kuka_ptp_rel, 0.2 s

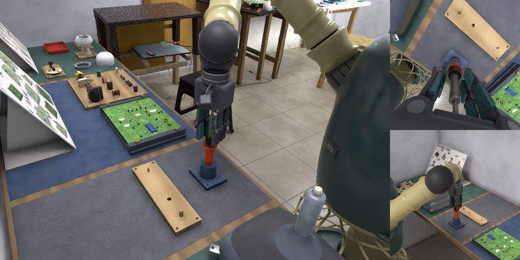R joints 136 27 62 123 -56 -67 27, 534 6 152, 0 0 -100, 79 -62 0, 34. Torso joints 430. Camera 613 614 567, -5 -83 -55, -100 4 4

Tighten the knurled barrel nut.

PTP_REL {A1 -3.62, A2 1.69, A3 3.91, A4 0.03, A5 -2.55, A6 -3.19, A7 -21.61}
